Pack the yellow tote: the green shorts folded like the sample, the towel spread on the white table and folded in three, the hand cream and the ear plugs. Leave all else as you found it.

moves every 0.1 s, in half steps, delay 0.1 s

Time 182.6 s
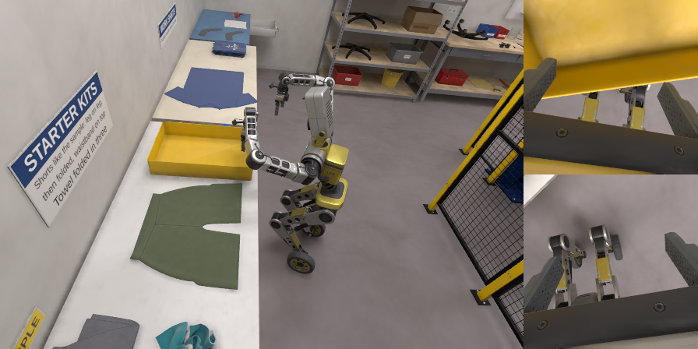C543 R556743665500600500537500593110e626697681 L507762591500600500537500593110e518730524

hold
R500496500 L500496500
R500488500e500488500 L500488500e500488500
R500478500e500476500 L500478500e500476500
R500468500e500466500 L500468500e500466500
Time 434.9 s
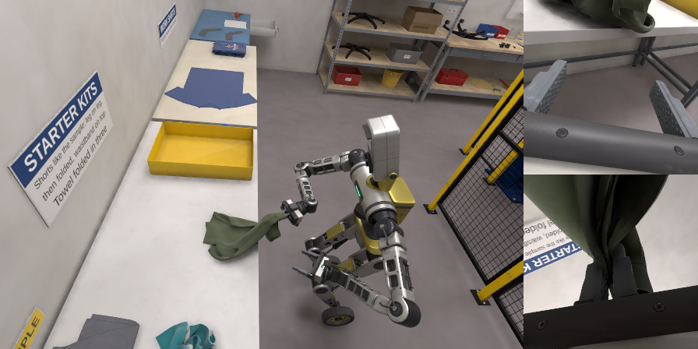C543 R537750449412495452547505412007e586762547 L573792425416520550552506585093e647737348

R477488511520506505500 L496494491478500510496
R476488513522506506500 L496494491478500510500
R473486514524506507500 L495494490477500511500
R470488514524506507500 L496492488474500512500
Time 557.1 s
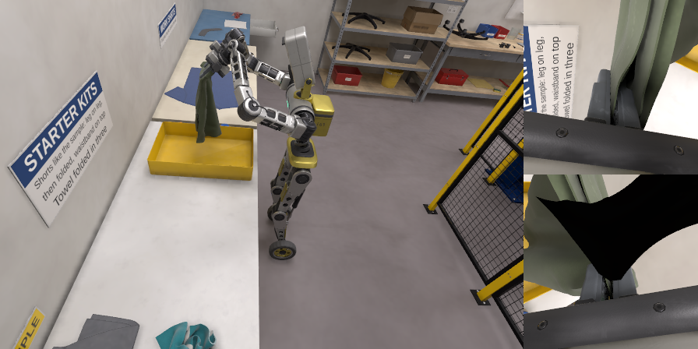C543 R446658609432567471430429501006e502673672 L446658579429570496570571499004e504663527

R496530507495498490500 L499524506493498489500e504488509
R498532508494498487500 L499526506494498487500e503490511
R498536508492498486500 L498530508492498486500e503490514
R496538507491498485500 L496530507491498485500e505486515
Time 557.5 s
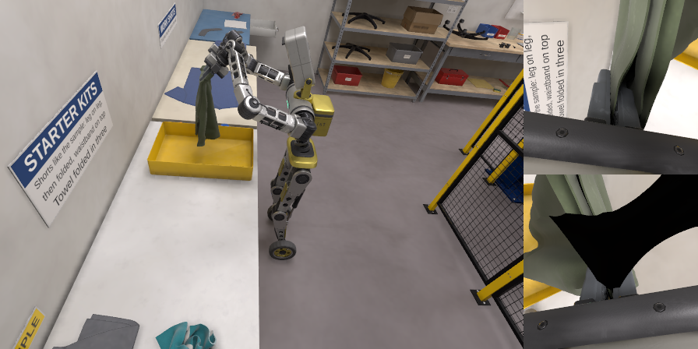C543 R446665610438571468424435503006e502678674 L445663580435576492576565496004e505661530

R495540509491500485500 L496530507491500485500e504486516
R498540508491500485500 L498530508491500485500e506486518
R499538506489500487500 L496528507491500485500e504494521
R499534506489500487500 L496526507491500488500e498502522
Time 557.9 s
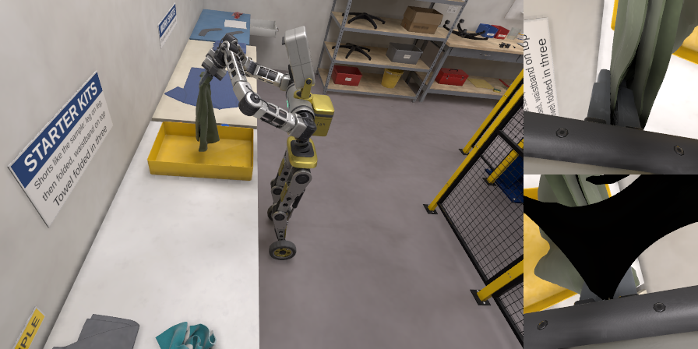C543 R445674611446575462417445507006e502684676 L444670582444582485583556493004e506658534

R499530506493502489500 L497524505493502489500e496504521
R500524504494502491500 L498518503492502490500
R501514503496500495500 L499510502
hold
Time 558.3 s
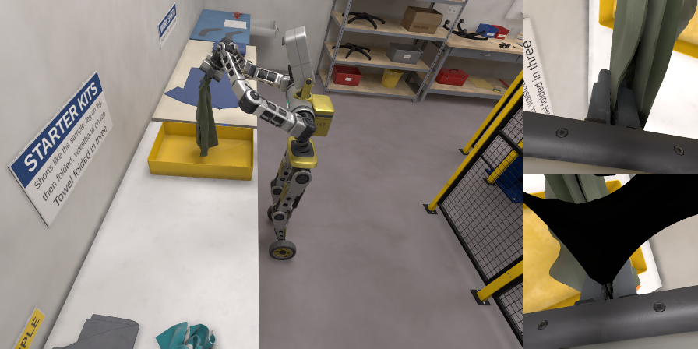C543 R444680612452577458413452511006e502688677 L443674583450585481587548489004e505659538

hold
hold
hold
hold
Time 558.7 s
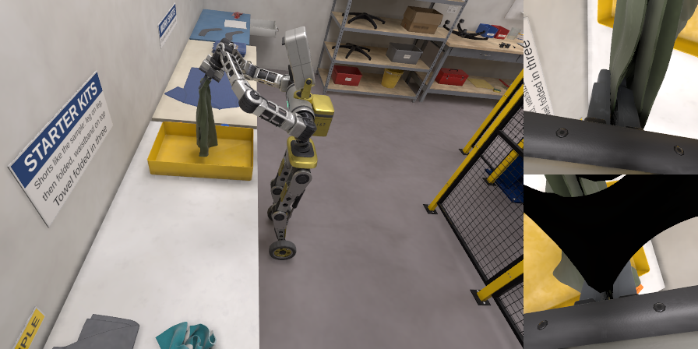C543 R444680612452577458413452511006e502688677 L443674583450585481587548489004e505659538

hold
hold
hold
hold
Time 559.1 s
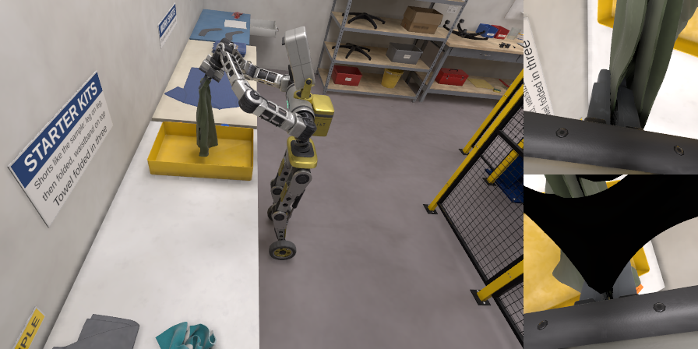C543 R444680612452577458413452511006e502688677 L443674583450585481587548489004e505659538

hold
hold
hold
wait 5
R485498498501502503500 L483498497501502503500
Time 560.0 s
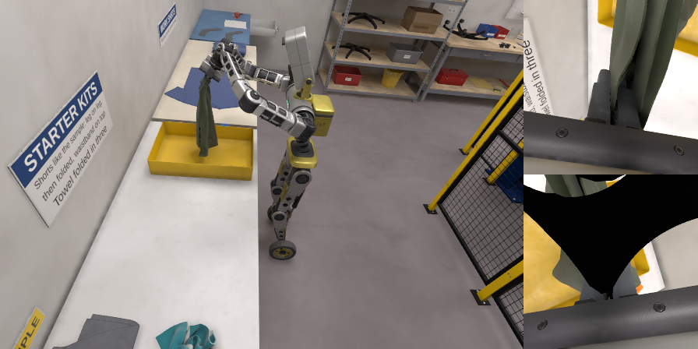C543 R444680612452577458413452511006e502688677 L443674583450585481587548489004e505659538

R468498495501502505500 L466498494501502505500
R459498494500502507500 L458500493500502507500
R458498493499502509500 L458502493500502507500
R459498494501502510500 L458500493502504508500
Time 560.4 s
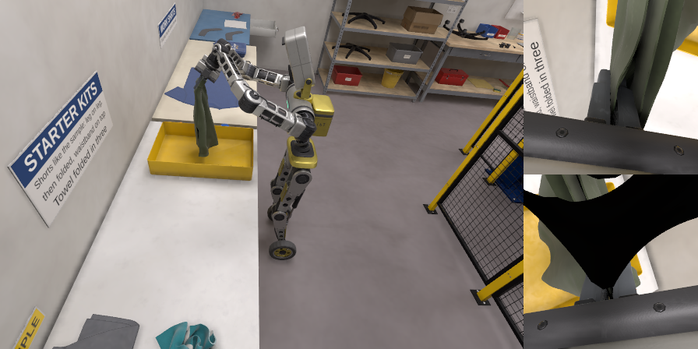C543 R436680611448575459416448512006e501687674 L436675581446582482584552488004e505660539

R459500494502504508500 L456500492502504508500
R459502491502504508500 L456502492501504510500
R458502493501504510500 L456504492501504510500
R460504492501502510500 L458506493501504510500
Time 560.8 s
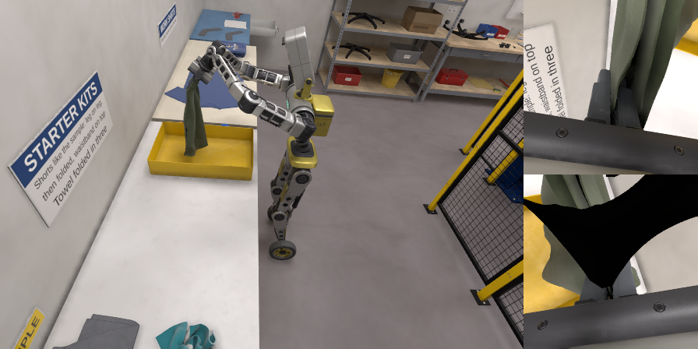C543 R427680609442572461419442513006e499686670 L426675580441579484581558486004e504661540

R462506493501502510500 L460508492502502508500
R465514492501504510500 L461514490502502508500
R466522491501504510500 L463524491503504511500
R467534492502502508500 L466538491501504510500
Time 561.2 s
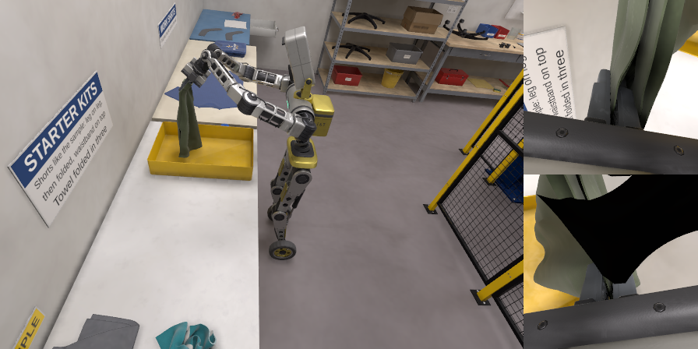C543 R420683607437568463424437514006e499687667 L418679578436575487576563486004e503665540

R473542490500502507500 L471546489502502508500
R488546493500502504500 L486546492502502504500
R504544493 L502544492e495520466
R518540494502502501500 L519542493e496520460
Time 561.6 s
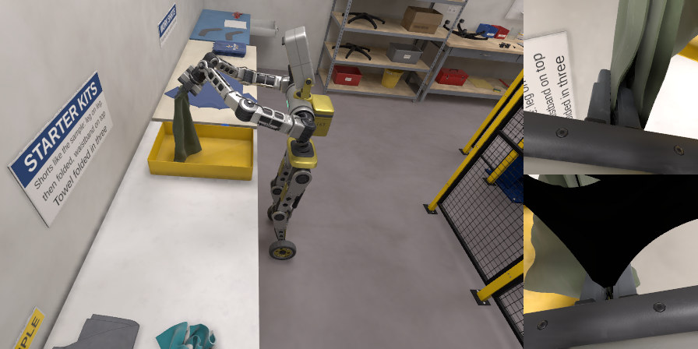C543 R416693605434566464426435515006e499693667 L414688576433573488574566485004e501670535

R529540494 L529544494503502499500e499522452
R539540498503502499500 L536544494e503520450
R544540497 L543544496503502499500
R548538499504502500500 L547542496504502498500
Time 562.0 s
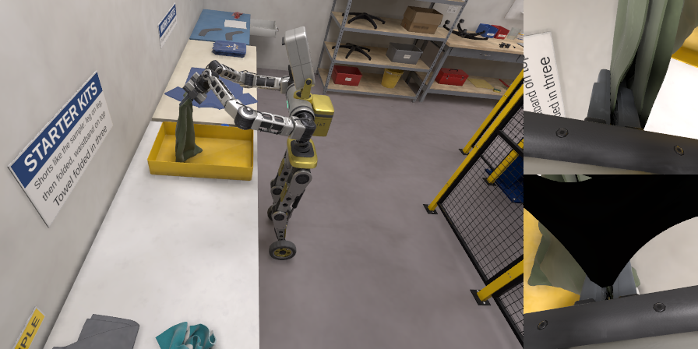C543 R424702604434567466426434515006e501700672 L422698575433573491574566486004e501675524

R548538499505502499500 L545542495504502498500
R546536498 L543542496504500498500
R542536497503500499500 L542540497503500499500
R540536499503500499500 L539538498503500499500
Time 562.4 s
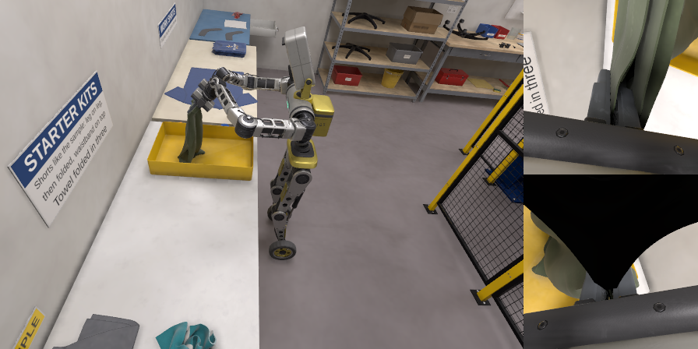C543 R434710604434568469426434513006e503706676 L431707574433574493574566487004e503680516

R539534498e512514519 L539536498
R539532498501500498500 L540534496501500498500
R538530500503500499500 L540534496502500497500
R538530500 L539532498
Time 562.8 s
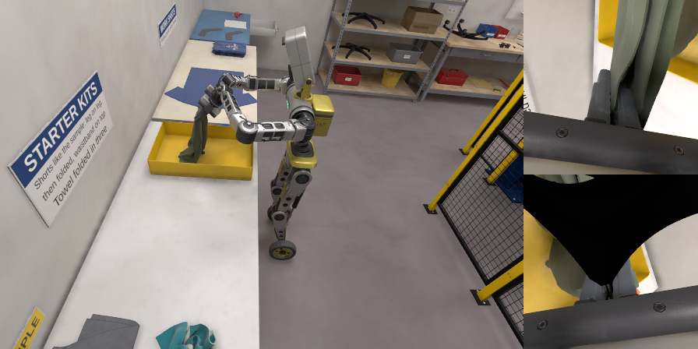C543 R442717604434569470426434513006e506710680 L440714574434575494575565488004e504684512

R536528499503498499500 L537530497501500498500
R536526499502498497500 L536528499
R536524499 L534528498503500499500
R533524499501500498500 L534526498
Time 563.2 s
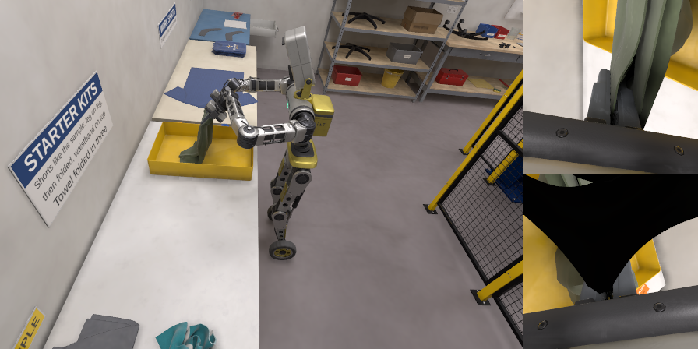C543 R450723603435570470425435511006e508713682 L447721574434575495575565489004e505687508

R533522499503500499500 L534524498501500498500
R531520500 L532522498501498498500
R531518500 L529520499501498498500
R528516501501498498500 L529518499
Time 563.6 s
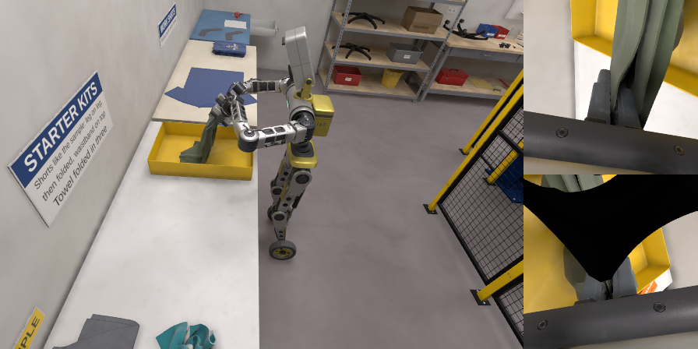C543 R457727603436571471424435510006e510716684 L454726574435576495576565491004e506690506

R525514501 L526516500501500498500
R514508499 L516510500
R504502500
hold
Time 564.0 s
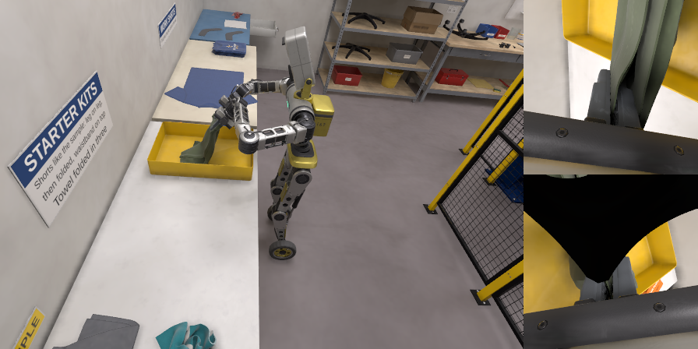C543 R460729603436571471424436510006e511717685 L458728574435576496576564491004e506691505

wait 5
L501500498
R502500501
R509508501502500504500 L508510498501500503500
R519520500504500505500 L519522500502500504500
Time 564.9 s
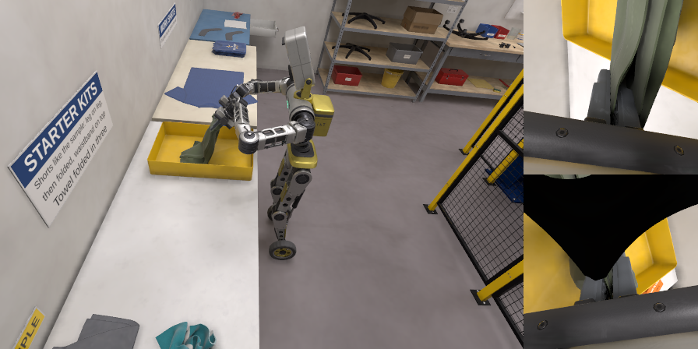C543 R460729603436571471424436509006e511717685 L458728574435576496576564491004e507691505

R526528500505500508500 L526532500505500508500e506512490
R531532500506500509500 L532536498504500509500e507518488
R535536500505500510500 L536540499504500509500e508528486
R536538499505500510500 L538544500505500510500e508530491
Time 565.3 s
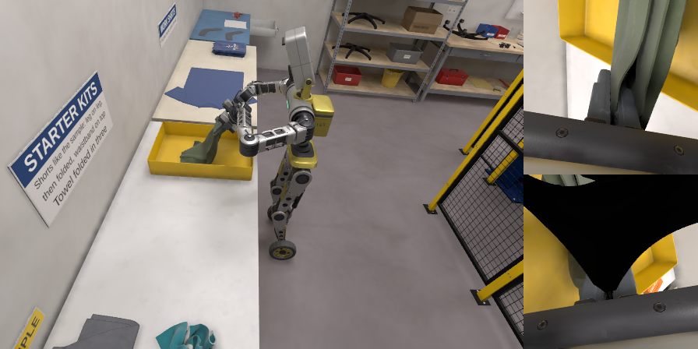C543 R466736603432569473428431507006e514721686 L464735574431573498572569493004e508696503

R538540500505498510500 L538546500505500510500
R538540500505498510500 L538544500505500510500
R536538499505500510500 L536542499504500509500
R536536499505500510500 L536540499504500509500
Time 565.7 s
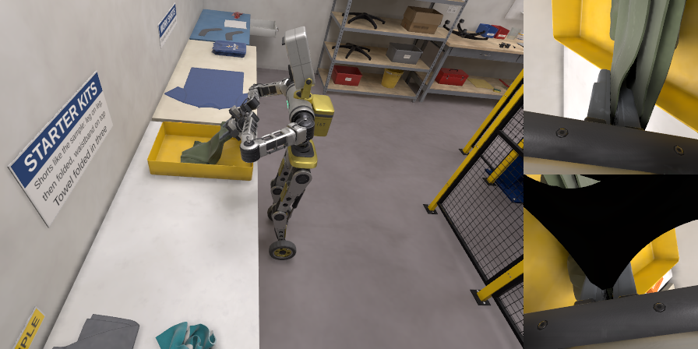C543 R474744603427564475433426504006e518727687 L472744574426567500567574496004e510703502

R532532498504500509500 L532536498504500509500
R526528500503500507500 L526530500503500507500
R517516499502500504500 L516518500502500504500
R507506500
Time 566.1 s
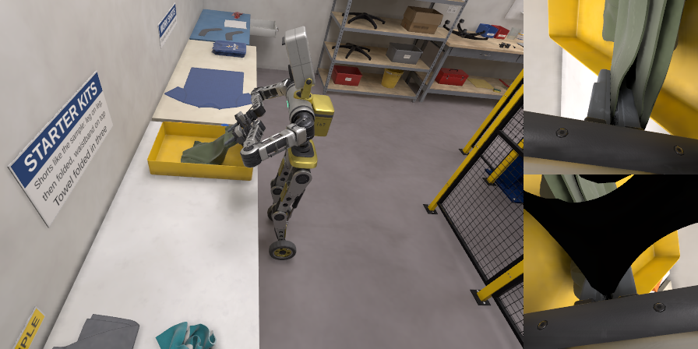C543 R480751603424561477437422502006e521731687 L478752574422563502563578497004e511708502

hold
L500500500
hold
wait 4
R500500500500500500511
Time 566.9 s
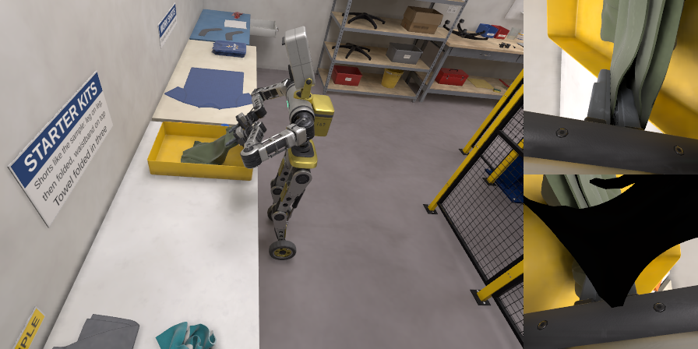C543 R480751603424560477438422502006e521731687 L478752574422562502562578498004e511709502

hold
hold
hold
hold
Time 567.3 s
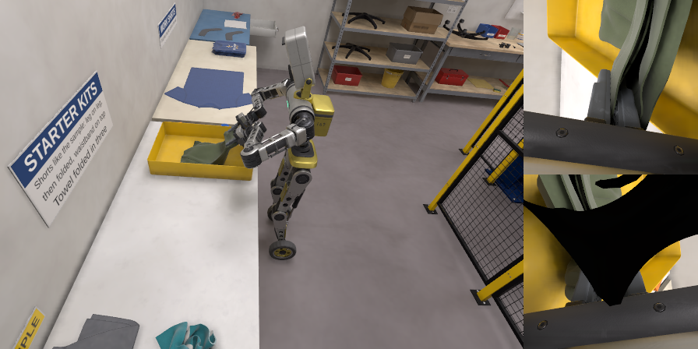C543 R480751603424560477438422502017e521731687 L478752574422562502562578498004e511709502

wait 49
R500498500502500501491
R500498500502500501491
R500500500499500502495
hold
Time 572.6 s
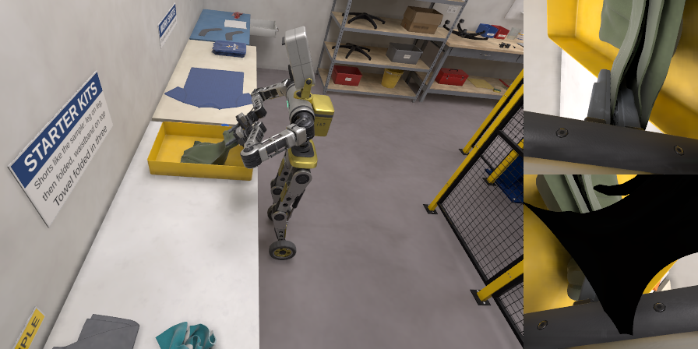C543 R480751603423560477438421502005e521731687 L478752574422562502562578498004e511709502

hold
hold
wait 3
R490482501501500494500 L491484499499500495500
R480464502500500488500 L481466500499500490500
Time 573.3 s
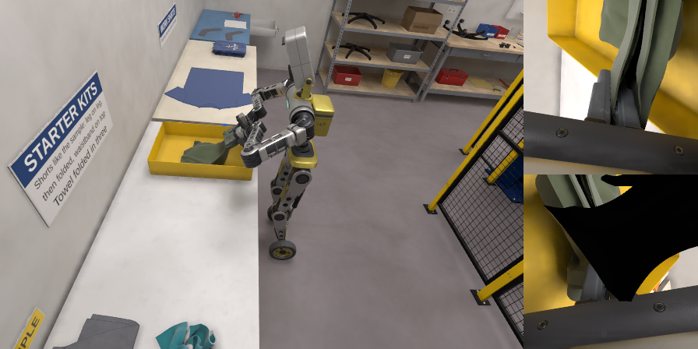C543 R480750603424561477437422502005e521731687 L478751574423564502563577497004e511708502

R474454500499500486500 L474454500500500488500
R471450501499500486500 L471452501499500486500
R468444502499500486500 L470446503499500486500
R466440502498500485500 L467440503499500486500
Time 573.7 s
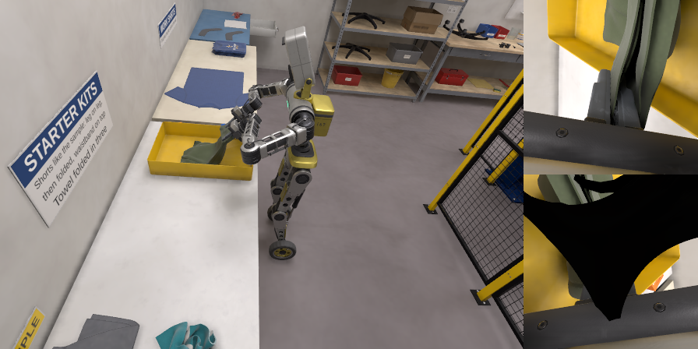C543 R473739603431569477429429502005e515724685 L472740574429571501571571497004e510700501

R463436503498500485500 L463436503499500486500e491450506
R463432503499500486500 L460432504499500486500
R460430504499500486500 L458430503499500486500
R456428503498500487500 L458428503498500487500
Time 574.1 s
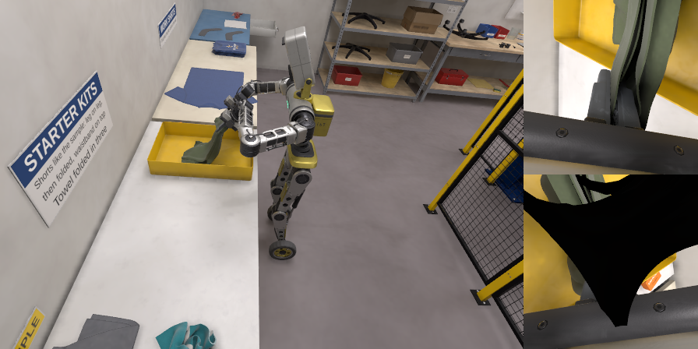C543 R465725604439576477422438502005e508715681 L463726574438578501578562497004e508690503

R453426504500502488500 L455426505499500490500
R452424506499502490500 L452426506499500490500
R455426505497500489500 L453426504497500489500
R454426507496500491500 L455426505496500491500
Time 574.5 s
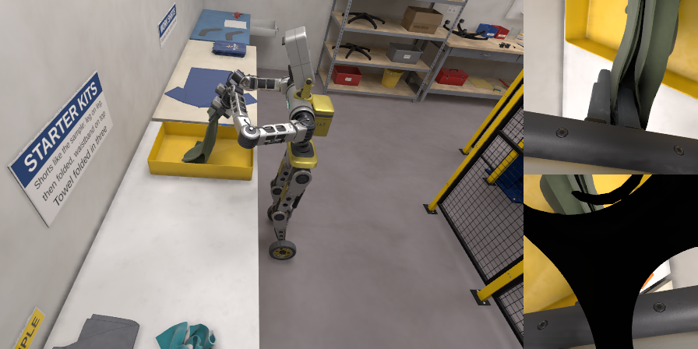C543 R455710605446581476417445503005e503704676 L453710575445583500583555496004e505682508

R454428507497500493500 L454426507498500492500
R455432505497500493500 L455430505497500493500
R456436506497502493500 L455432505496500495500
R456440506496502495500 L457436504498500496500
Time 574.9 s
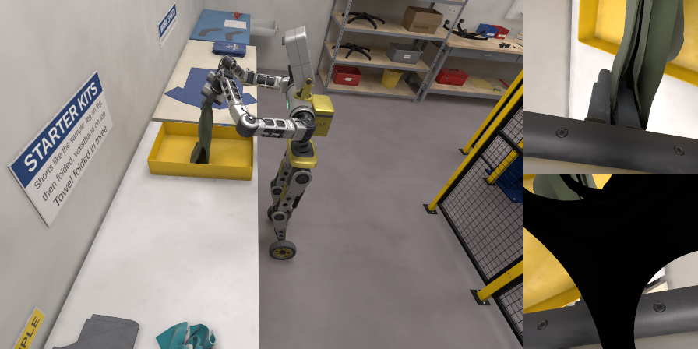C543 R445695606451583475413450505005e500693670 L443695576450586498586550495004e503673518

R459442505497500498500 L459440505498500496500
R462446505497500498500 L462444505497502498500
R466452505 L465450504
R472460504498502499500 L470456503497500501500
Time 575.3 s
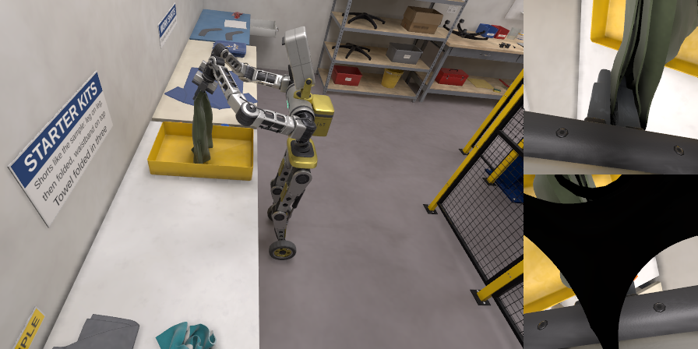C543 R437684607453584473412452506005e498684664 L435684577452588497588548493004e503666528

R485476502 L480474502
R495490501
hold
hold
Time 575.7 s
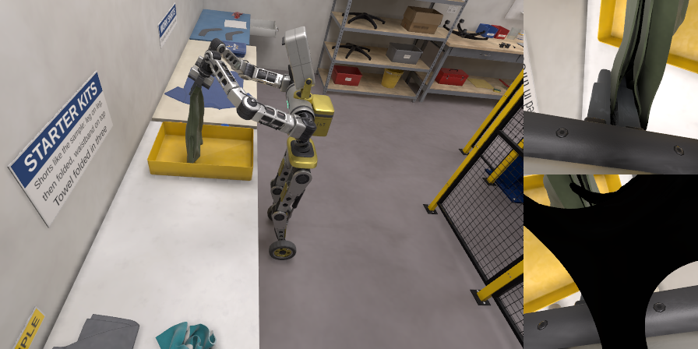C543 R435681607453584473412452506005e498681663 L433680578452588496588548493004e503664532

hold
hold
hold
hold
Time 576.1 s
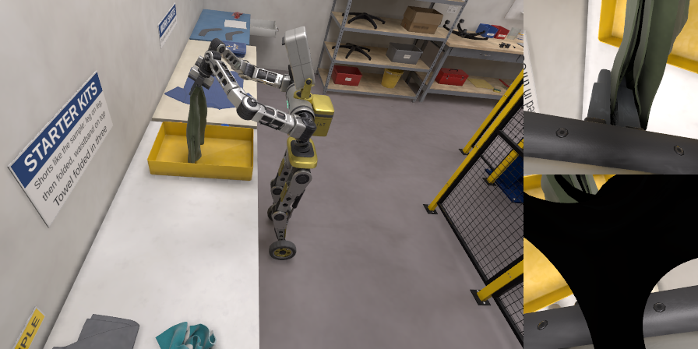C543 R435681607452584473412452506005e498681663 L433680578452587496587548493004e503664532

hold
hold
hold
hold
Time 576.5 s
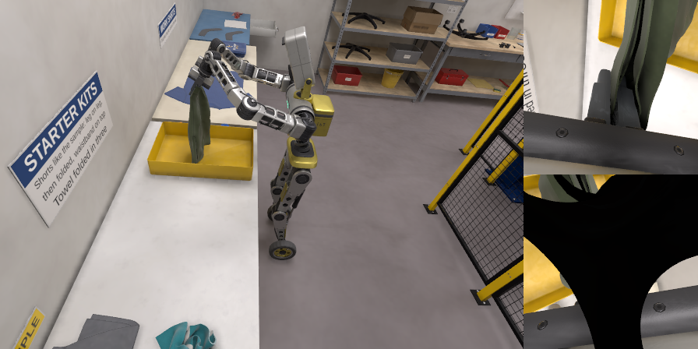C543 R435681607452584473412452506005e498681663 L433680578452587496587548493004e503664532

hold
hold
hold
hold
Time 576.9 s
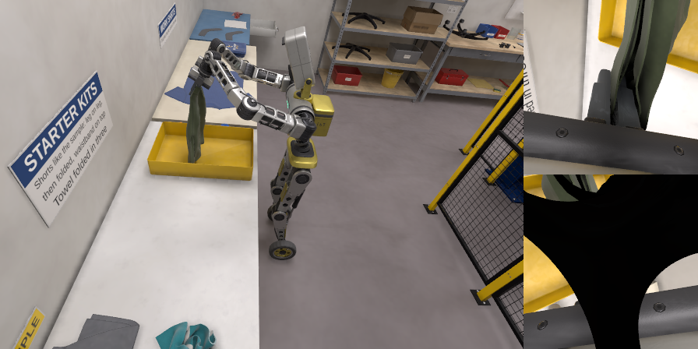C543 R435681607452584473412452506005e498681663 L433680578452587496587548493004e503664532

hold
hold
hold
hold
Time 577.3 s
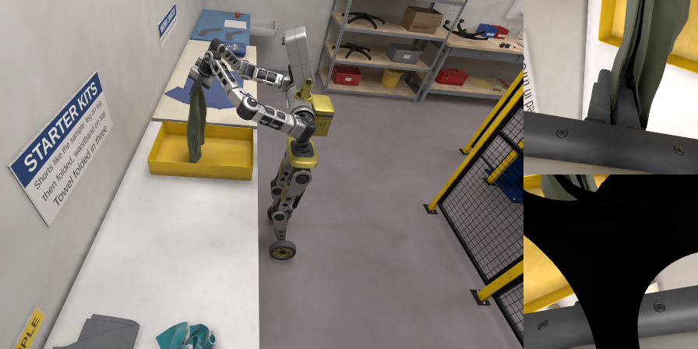C543 R435681607452584473412452506005e498681663 L433680578452587496587548493004e503664532

hold
hold
hold
hold
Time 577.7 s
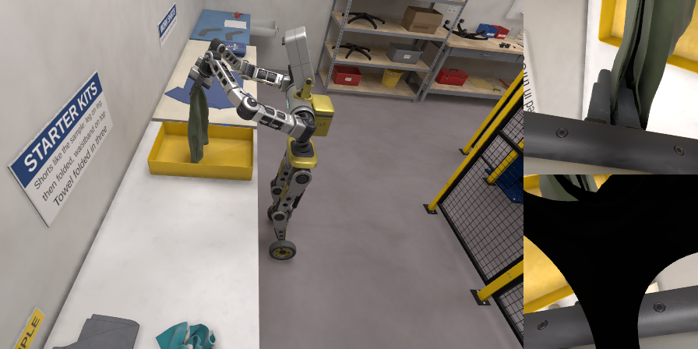C543 R435681607452584473412452506005e498681663 L433680578452587496587548493004e503664532

hold
hold
hold
hold
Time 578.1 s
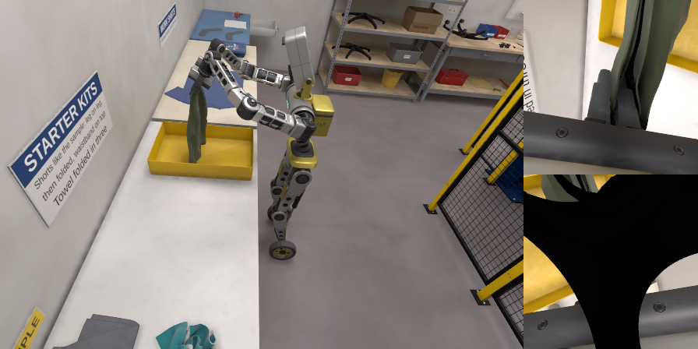C543 R435681607452584473412452506005e498681663 L433680578452587496587548493004e503664532

hold
hold
hold
hold
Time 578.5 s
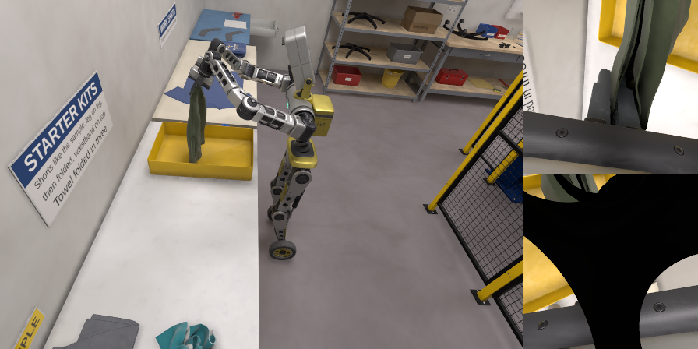C543 R435681607452584473412452506005e498681663 L433680578452587496587548493004e503664532

hold
hold
hold
hold
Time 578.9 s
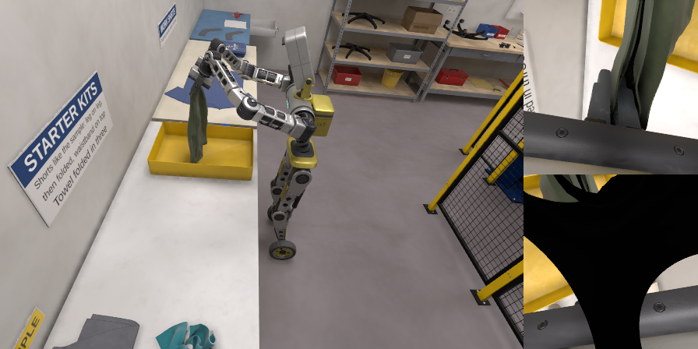C543 R435681607452584473412452506005e498681663 L433680578452587496587548493004e503664532

hold
hold
hold
hold
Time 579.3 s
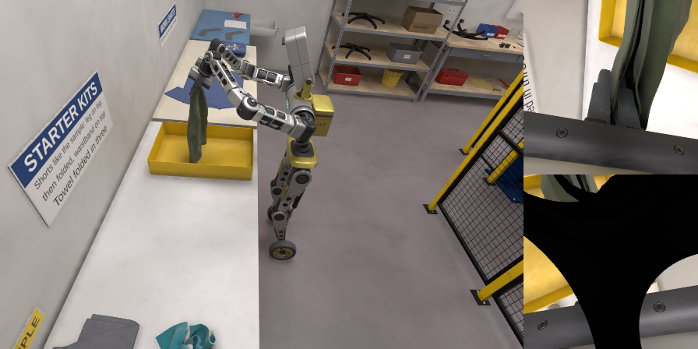C543 R435681607452584473412452506005e498681663 L433680578452587496587548493004e503664532

hold
hold
hold
hold
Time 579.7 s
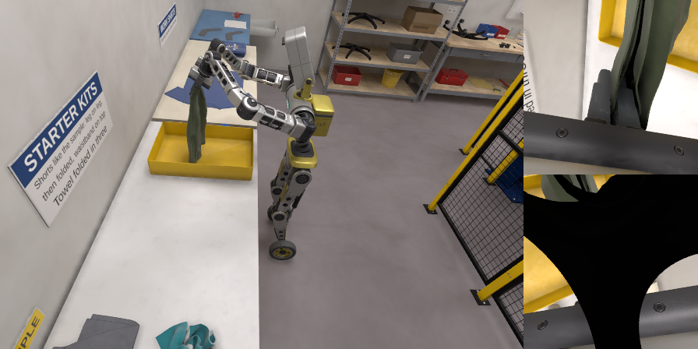C543 R435681607452584473412452506005e498681663 L433680578452587496587548493004e503664532

hold
hold
hold
hold
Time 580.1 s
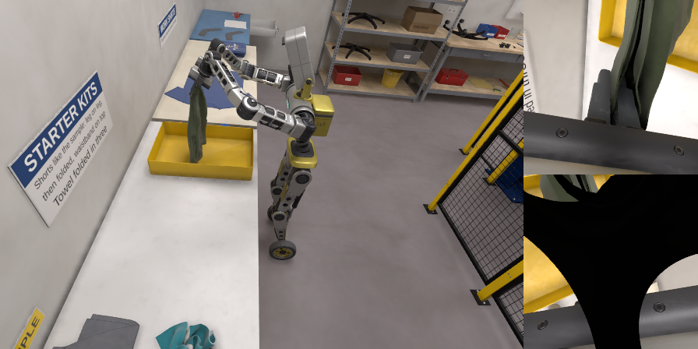C543 R435681607452584473412452506005e498681663 L433680578452587496587548493004e503664532

hold
hold
hold
hold
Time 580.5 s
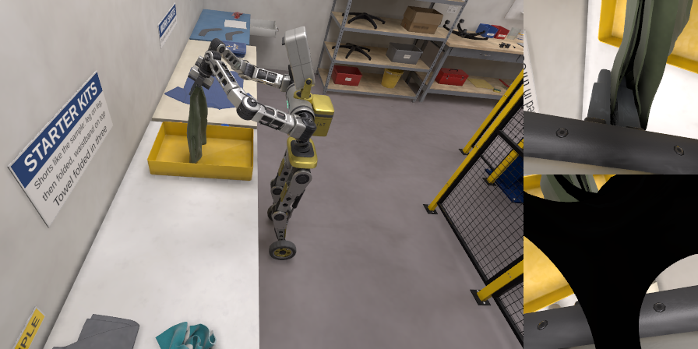C543 R435681607452584473412452506005e498681663 L433680578452587496587548493004e503664532

hold
hold
hold
R514504499499502502500 L512502500499502502500
R528508501498506503500 L522508502501506503500e503504469
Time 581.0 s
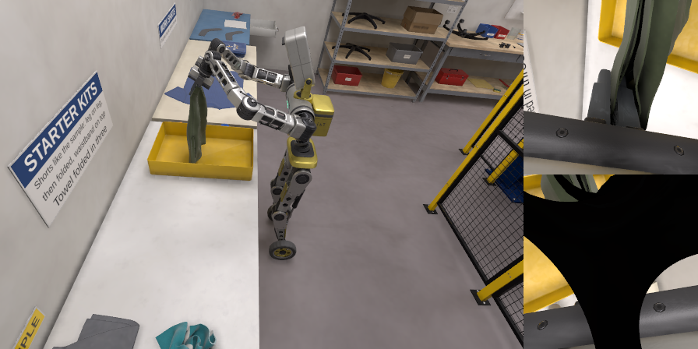C543 R436681607452583473413452507005e498682663 L433681578451587496587548493004e503664531

R536512503500508504500 L529512502501508503500
R538512502501508503500 L529514502501508503500
R539516501501506503500e507514527 L531516503502508504500
R539518501501506503500e507506527 L534518502502506504500
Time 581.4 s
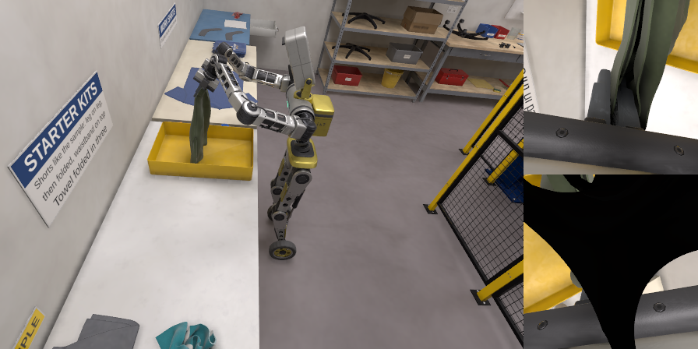C543 R444684608448582476415449512005e499686669 L440684578449586500585551488004e504667523

R541522502501506503500e509504531 L537520501501504503500
R542524500e511506532 L539524501499504502500
R540526499e509504527 L540528499500502500500
R540528499e509502524 L540530499
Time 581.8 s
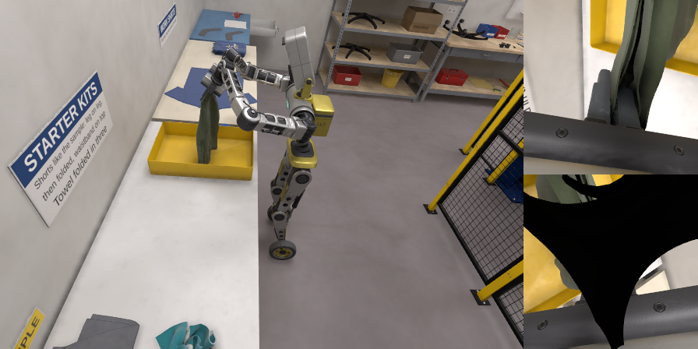C543 R452689608446581477416447514005e501687675 L448689578447585502584553486004e505670517

R542532497501500498500e508508521 L542534497501500498500
R543538496e506516518 L543540496501500498500
R541540495503498499500 L543542496504500498500
R540540496 L543542496
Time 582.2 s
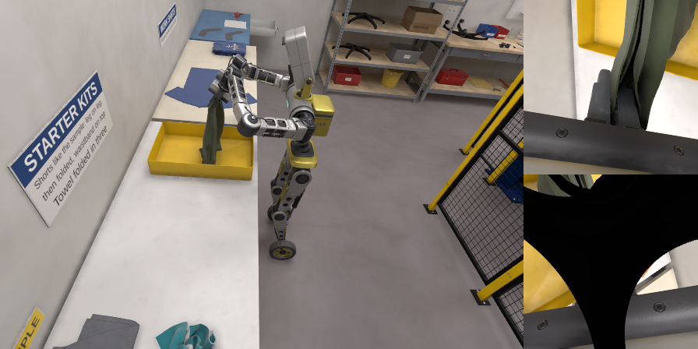C543 R461697607446581478416448513005e503690679 L457697578447585503584553487004e505674511

R543540496503500499500e506516513 L543544496503498499500
R543540496504500498500e508498517 L543544496503498499500
R543540496504498498500e507500516 L544546494504498498500
R543542496503498495500e505510510 L545546495503498495500e506526478
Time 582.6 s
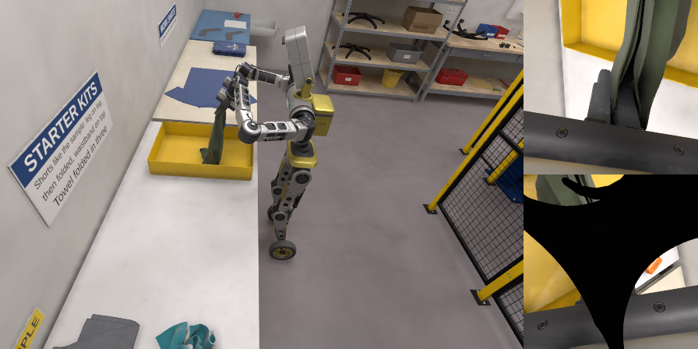C543 R470706606447582479415448511005e504692683 L466706577447585504584553490004e507680506

R543542496504498493500 L545546495504498493500e506522483
R543540496504498493500 L544544497504498493500e506516483
R543544496502496492500 L545550495504498490500
R540540496504496490500e502506504 L544546494504498490500
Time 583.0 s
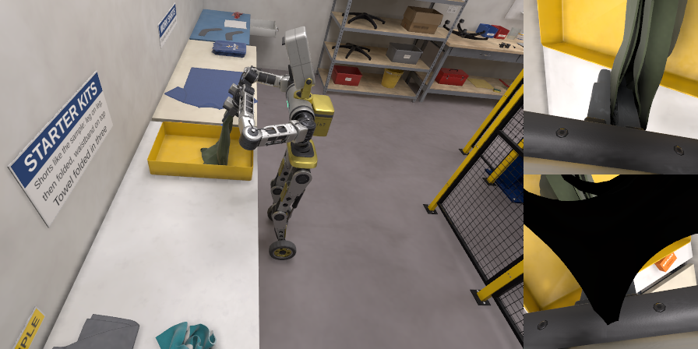C543 R479715605451585481413451508005e505696683 L476717576452587506587549492004e508685503

R538540495504498490500e502492508 L543546496504498490500
R538538495504498490500 L543544496504496490500
R537538497504496490500 L540542496504496490500
R535536496505496489500 L538540495504498490500
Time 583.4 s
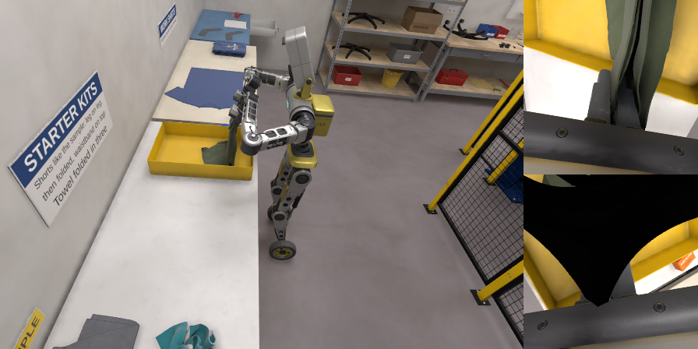C543 R487723605457589482410457505005e505696683 L485726575457590508590543496004e509690500

R533534497505498489500 L537540497505498489500
R531534495505498489500 L535538496503498488500
R530532497502498489500 L533536497503498488500
R527530498502498489500 L532534498504498490500
